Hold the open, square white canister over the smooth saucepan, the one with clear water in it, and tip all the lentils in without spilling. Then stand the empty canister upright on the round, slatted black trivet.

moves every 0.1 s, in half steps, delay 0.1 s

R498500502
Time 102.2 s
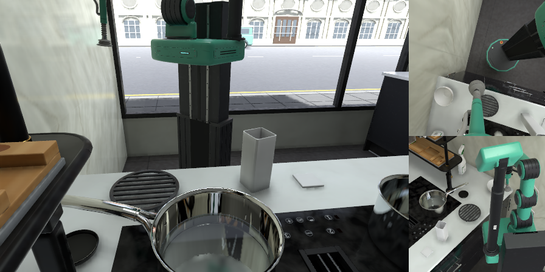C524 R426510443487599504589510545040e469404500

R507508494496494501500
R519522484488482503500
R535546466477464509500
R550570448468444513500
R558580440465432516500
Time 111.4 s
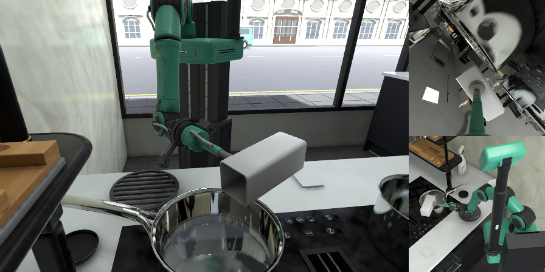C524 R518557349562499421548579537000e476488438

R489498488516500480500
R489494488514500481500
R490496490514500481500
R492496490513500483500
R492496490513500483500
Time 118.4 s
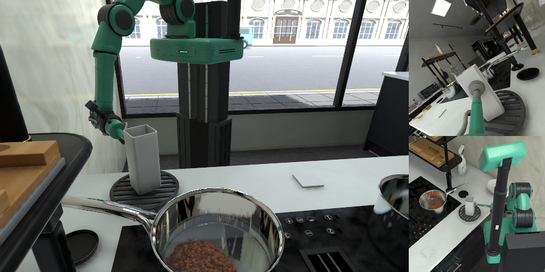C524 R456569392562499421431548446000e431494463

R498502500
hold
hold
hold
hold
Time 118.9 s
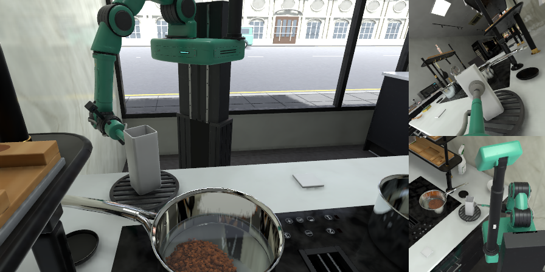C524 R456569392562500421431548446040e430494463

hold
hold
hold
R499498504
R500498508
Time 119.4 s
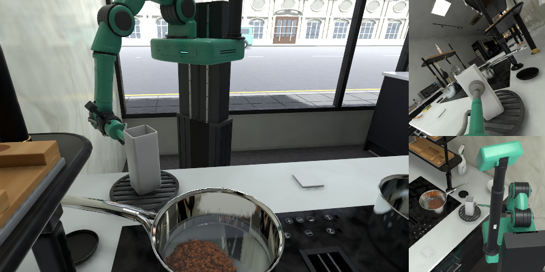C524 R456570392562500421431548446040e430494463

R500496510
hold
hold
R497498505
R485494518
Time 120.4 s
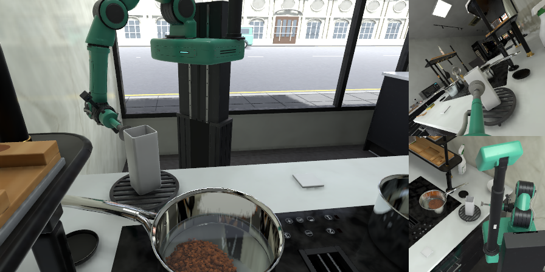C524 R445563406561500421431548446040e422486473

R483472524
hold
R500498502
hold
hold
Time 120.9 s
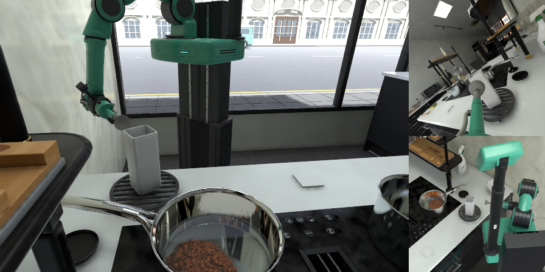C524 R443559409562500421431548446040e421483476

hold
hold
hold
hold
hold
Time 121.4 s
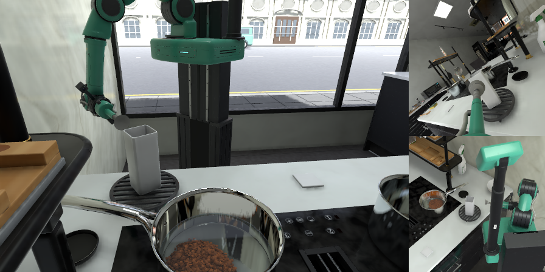C524 R443559409562500421431548446040e421483476

hold
hold
hold
hold
hold
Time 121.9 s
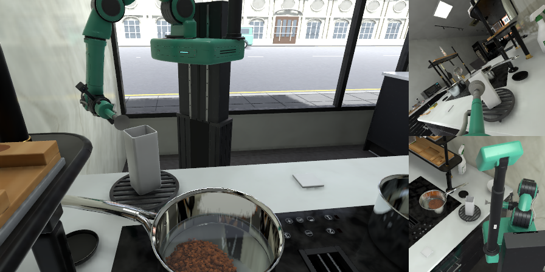C524 R443559409562500421431548446040e421483476

hold
hold
hold
hold
hold
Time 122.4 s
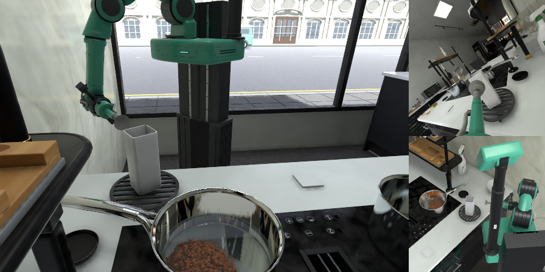C524 R443559409562500421431548446040e421483476

done
